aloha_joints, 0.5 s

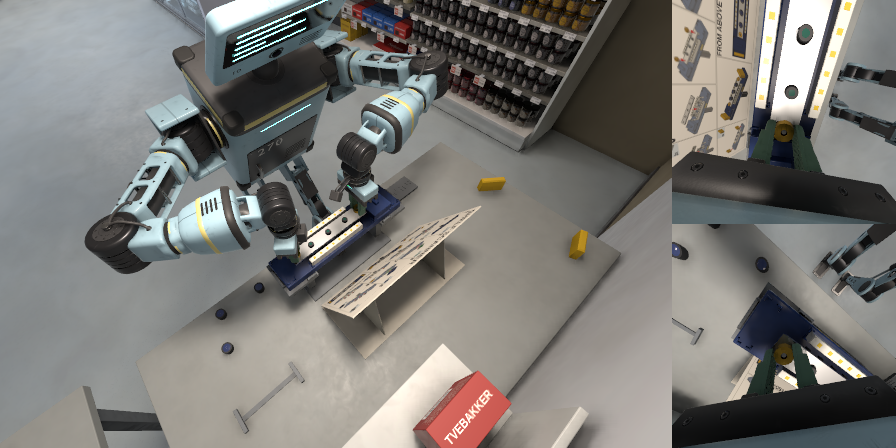R joints 124 49 -92 118 -84 91 18, 440 -204 191, 0 1 -100, -78 63 0, 24. L joints 129 17 -97 103 -80 83 -7, 440 16 189, 1 0 -100, -100 4 -1, 24. Torso joints 407. Base. Camera 833 -331 887, -46 32 -83, 64 76 -7
[2.252, 0.292, -1.699, 1.803, -1.391, 1.457, -0.125, 0.22, 2.171, 0.850, -1.606, 2.061, -1.458, 1.581, 0.319, 0.22, 0.407, 0.000, 0.000, 0.000]

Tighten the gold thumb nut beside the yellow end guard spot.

[2.199, 0.290, -1.642, 1.799, -1.428, 1.518, -1.233, 0.00, 2.198, 0.853, -1.640, 2.066, -1.450, 1.561, 1.428, 0.00, 0.407, 0.000, 0.000, 0.000]
